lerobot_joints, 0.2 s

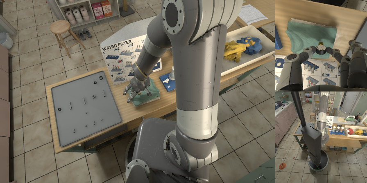R joints -31 28 5 134 -13 15 -90, 379 238 114, 6 6 -100, -65 76 0, 31, tips 0 -29 175, 30 96 176, 0 26 178, -30 94 176. Torso joints 902. Base. Head 12 64. Camera 1 169 890, 43 9 -90, 21 -98 0
{"j1.pos": -31.3, "j2.pos": 28.0, "j3.pos": 5.5, "j4.pos": 134.2, "j5.pos": -12.9, "j6.pos": 15.2, "j7.pos": -89.9, "grip.pos": 20, "thumb_x.pos": 0.0, "thumb_y.pos": -28.5, "thumb_z.pos": 175.4, "index_x.pos": 30.3, "index_y.pos": 95.9, "index_z.pos": 176.0, "middle_x.pos": 0.0, "middle_y.pos": 25.6, "middle_z.pos": 177.6, "ring_x.pos": -30.3, "ring_y.pos": 94.5, "ring_z.pos": 176.3, "t1.pos": 902.3, "forward.pos": 0.0, "left.pos": 0.0, "turn_left.pos": 0.0, "pan.pos": 11.9, "tilt.pos": 64.1}

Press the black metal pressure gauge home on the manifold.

{"j1.pos": -20.0, "j2.pos": 28.1, "j3.pos": 7.6, "j4.pos": 134.4, "j5.pos": -15.0, "j6.pos": 15.4, "j7.pos": -97.3, "grip.pos": 11, "thumb_x.pos": 0.0, "thumb_y.pos": -18.2, "thumb_z.pos": 172.6, "index_x.pos": 30.3, "index_y.pos": 95.2, "index_z.pos": 176.3, "middle_x.pos": 0.0, "middle_y.pos": 8.7, "middle_z.pos": 171.8, "ring_x.pos": -30.3, "ring_y.pos": 95.0, "ring_z.pos": 176.4, "t1.pos": 902.3, "forward.pos": 0.2, "left.pos": 0.0, "turn_left.pos": 0.0, "pan.pos": 11.9, "tilt.pos": 64.1}
